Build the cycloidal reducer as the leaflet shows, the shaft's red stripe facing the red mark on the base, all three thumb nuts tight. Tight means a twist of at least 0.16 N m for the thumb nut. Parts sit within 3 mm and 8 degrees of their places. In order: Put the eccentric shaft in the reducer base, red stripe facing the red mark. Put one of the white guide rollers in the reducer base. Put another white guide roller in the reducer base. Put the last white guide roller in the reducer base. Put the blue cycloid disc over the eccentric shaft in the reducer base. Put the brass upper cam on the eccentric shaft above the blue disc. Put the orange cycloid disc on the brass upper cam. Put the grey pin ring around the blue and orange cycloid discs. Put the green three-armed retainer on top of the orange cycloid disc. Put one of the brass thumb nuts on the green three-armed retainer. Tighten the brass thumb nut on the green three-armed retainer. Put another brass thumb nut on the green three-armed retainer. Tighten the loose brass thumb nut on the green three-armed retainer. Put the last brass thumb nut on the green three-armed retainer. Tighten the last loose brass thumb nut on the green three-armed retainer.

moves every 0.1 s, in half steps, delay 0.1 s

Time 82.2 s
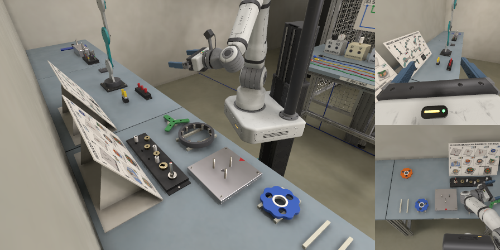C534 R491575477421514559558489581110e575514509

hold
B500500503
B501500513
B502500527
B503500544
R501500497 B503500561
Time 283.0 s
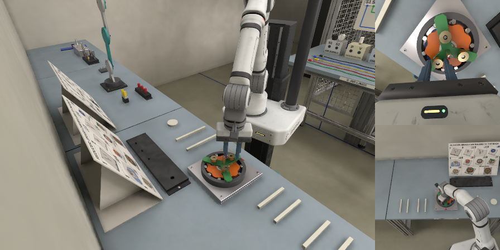C534 R535640400500600500400500509029e563523468

R500500500500410500500
R500500500500388500500
R500498500500386500500
R500498500500386500500
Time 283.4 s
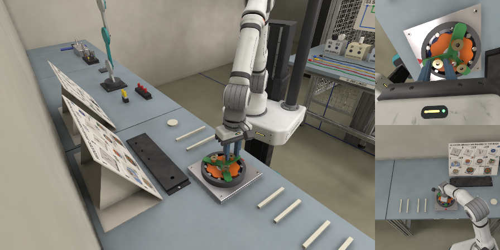C534 R535640400500600500424500435029e563523468

R500498500500386500500
R500500500500386500500
R500500500501386502500
R500500500501386502500
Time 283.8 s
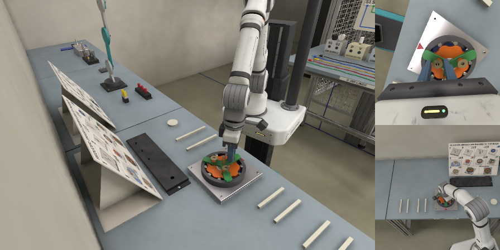C534 R535640400500600500495500400029e563523468

R500500500500386500500
R500500500500386500500
R498500501500386500500
R500500500501384502500
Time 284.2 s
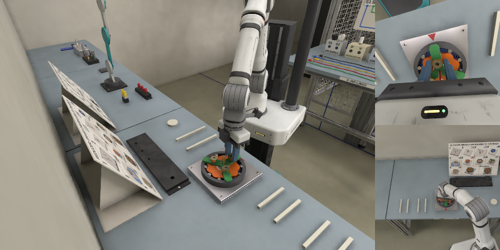C534 R535640400500600500569500428029e563523468

R500500500501386502500
R500498500500386500500
R500498500500386500500
R500500500500386500500
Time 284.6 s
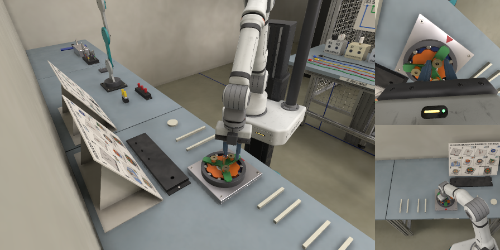C534 R535640400500600500600500491029e563523468

R500500500501386502500
R500500500500386500500
R501498502500386500500
R501500502500386500500
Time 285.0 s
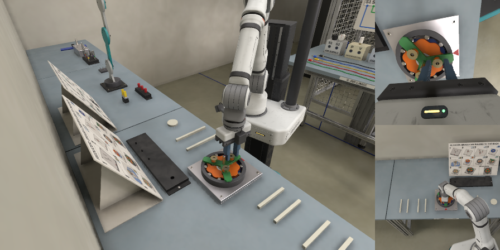C534 R535640400500600500567500574029e563523468

R500500500501384502500
R500500500500386500500
R500500500500386500500
R500500500498386501500
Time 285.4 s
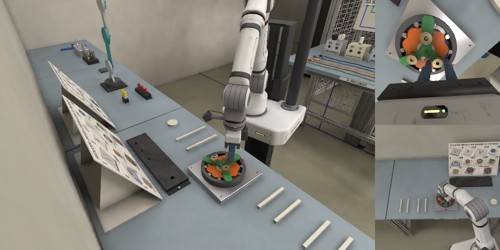C534 R535640400500600500492500600029e563523467

R500500500498386501500
R500498500500386500500
R500498500500392500500
R500500500500430500500
